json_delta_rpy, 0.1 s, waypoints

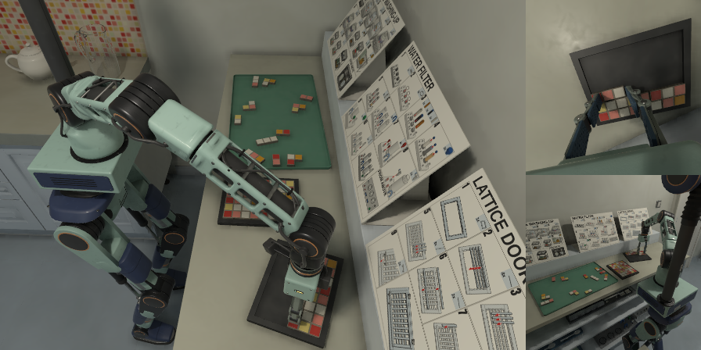R 578 -343 42, 0 0 -100, 26 97 0, 55. Base. Camera 515 -697 835, -4 69 -73, 100 7 1

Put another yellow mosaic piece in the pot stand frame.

{"arm": {"position": {"x": 0.7, "y": 0.9, "z": 10.2}, "rotation": {"roll": 0.0, "pitch": -0.2, "yaw": -0.3}}, "base": {"forward": -0.2, "left": -0.2, "turn_left": 0.0}}
